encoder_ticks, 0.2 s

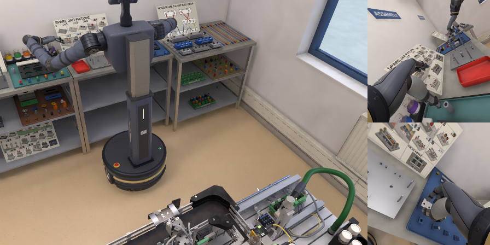R joints 72 50 -88 131 -143 83 -96, 461 -151 113, 0 0 -100, 100 -2 0, 11, tips 15 28 125, 15 64 126, 6 44 74, -10 41 66, -21 39 59. L joints 38 39 -6 63 102 -91 -76, 581 328 143, 15 -48 -86, -25 83 -50, 96, tips 15 12 123, 21 -106 124, 4 -106 125, -13 -107 122, -28 -104 102. Torso joints 732. Base. Camera -1597 701 1247, 61 -45 -65, -53 -84 8
2866,2622,1046,3535,416,2997,955,11,15,28,125,15,64,126,6,44,74,-10,41,66,-21,39,59,2484,2495,1983,2765,3206,1008,1181,96,15,12,123,21,-106,124,4,-106,125,-13,-107,122,-28,-104,102,732,0,0,2048

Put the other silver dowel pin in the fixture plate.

2855,2727,1046,3568,415,2937,915,11,15,28,125,16,64,126,6,44,74,-10,41,66,-21,39,60,2483,2496,1983,2766,3206,1008,1181,96,15,12,123,21,-106,124,4,-106,125,-13,-107,122,-28,-104,102,732,0,0,2048
